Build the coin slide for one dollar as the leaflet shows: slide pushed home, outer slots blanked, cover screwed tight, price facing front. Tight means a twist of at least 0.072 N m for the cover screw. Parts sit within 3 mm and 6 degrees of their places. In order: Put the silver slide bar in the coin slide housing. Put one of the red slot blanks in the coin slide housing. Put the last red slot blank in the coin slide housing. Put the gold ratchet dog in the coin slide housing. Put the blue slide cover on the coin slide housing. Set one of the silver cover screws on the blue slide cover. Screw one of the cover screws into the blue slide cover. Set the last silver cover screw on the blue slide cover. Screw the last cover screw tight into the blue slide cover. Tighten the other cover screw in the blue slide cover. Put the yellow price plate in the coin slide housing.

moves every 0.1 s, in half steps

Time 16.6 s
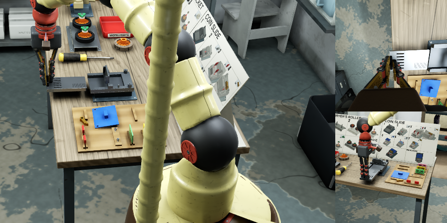C536 R425759636500600499598501522007e484640563

hold
hold
hold
R507496500503498499500
R512496501
R514494500
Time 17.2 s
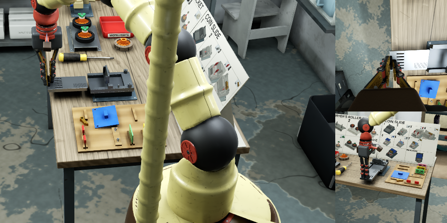C536 R426760636499600501597500523007e485639563

R513494502503500499500
R513496502
R513496502
R515494503
R518494502
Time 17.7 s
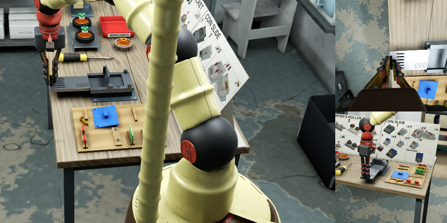C536 R428759637498600501597501523007e486638563

hold
R518496502
R516498501
hold
hold
R512500501
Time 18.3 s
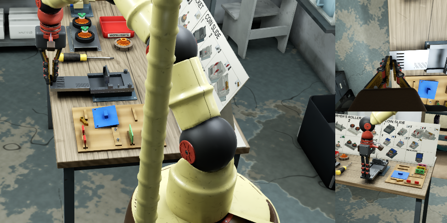C536 R428759637498600501597502522007e487637563

R510500499
R506498499
R501496498
R501492498
R504490498
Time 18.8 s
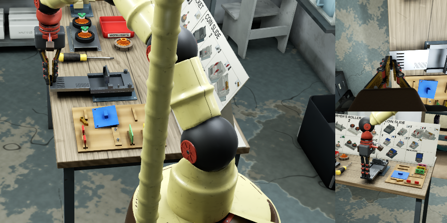C536 R428759637499600501597501522007e486638563

R509490501
R513492502
R518492502
R521494502
hold
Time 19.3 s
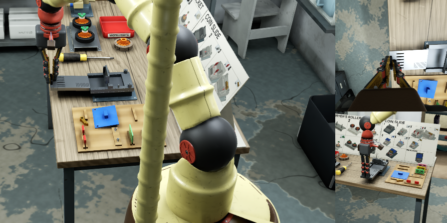C536 R428758637497600501597502522007e487637562

hold
hold
R512500501
R506500499
R499498497
R495496497
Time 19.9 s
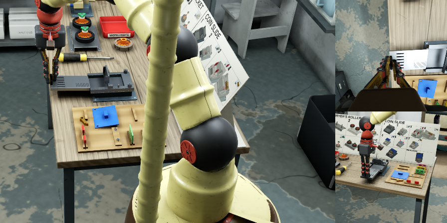C536 R428758637499600501597501522007e487637562

R495496497
R497494498
hold
hold
hold
hold
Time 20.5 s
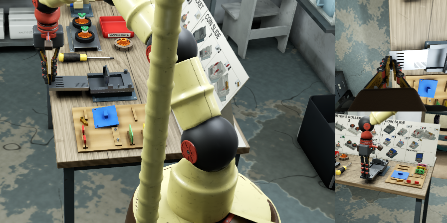C536 R427758637499600502597500523007e485638562

R501496498501500496500
R501496498501500491500
hold
hold
R506494499
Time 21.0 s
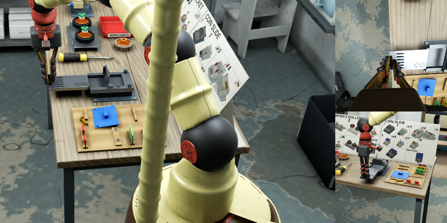C536 R426759637503600502597497523007e484639562

R510492499
R512494501
R512496501
R512498501
R512496501
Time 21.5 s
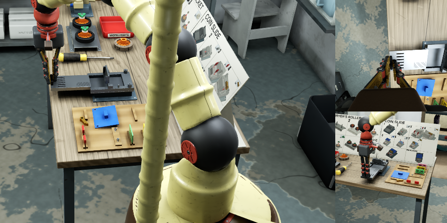C536 R428759637503600502597497523007e485639562

R510494499
hold
hold
hold
R509496501
R515496503
